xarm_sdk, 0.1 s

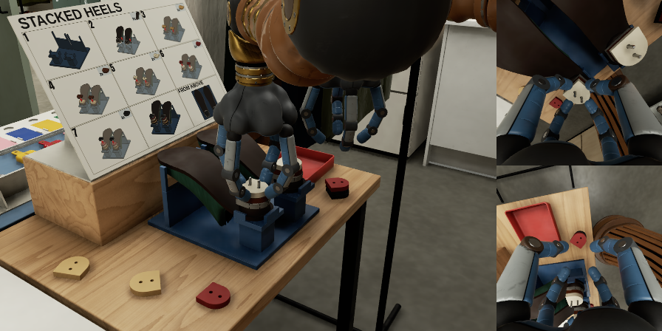R 361 -410 138, 0 0 -100, -50 87 0, 62, tips 0 -41 179, 41 0 179, 0 41 179, -42 0 179. L 420 -153 130, 0 0 -100, -9 -100 0, 42, tips 0 30 179, 31 0 178, 0 -32 179, -30 0 178. Camera 59 504 529, 45 -78 -44, -87 -49 -1
right.set_servo_cartesian([360.5, -410.1, 138.2, 179.7, 0.0, -149.9])
right.set_gripper_position(271)
right.move_thumb(0.0, -40.9, 178.9)
right.move_index(41.3, 0.2, 178.7)
right.move_middle(0.1, 41.0, 178.6)
right.move_ring(-41.6, 0.4, 178.8)
left.set_servo_cartesian([420.0, -153.4, 129.8, -180.0, 0.0, -5.2])
left.set_gripper_position(181)
left.move_thumb(0.0, 29.6, 178.7)
left.move_index(31.1, 0.1, 178.1)
left.move_middle(0.0, -31.6, 178.8)
left.move_ring(-30.0, 0.0, 178.2)

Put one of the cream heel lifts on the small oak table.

right.set_servo_cartesian([360.5, -410.1, 138.1, 179.7, 0.0, -149.9])
right.set_gripper_position(270)
right.move_thumb(0.0, -40.2, 178.8)
right.move_index(41.5, 0.2, 178.6)
right.move_middle(0.2, 40.6, 178.6)
right.move_ring(-41.4, 0.4, 178.7)
left.set_servo_cartesian([420.1, -153.8, 133.0, -180.0, 0.0, -5.2])
left.set_gripper_position(116)
left.move_thumb(0.0, 19.6, 174.8)
left.move_index(19.0, 0.2, 172.4)
left.move_middle(0.1, -15.6, 171.8)
left.move_ring(-17.8, -0.1, 172.8)
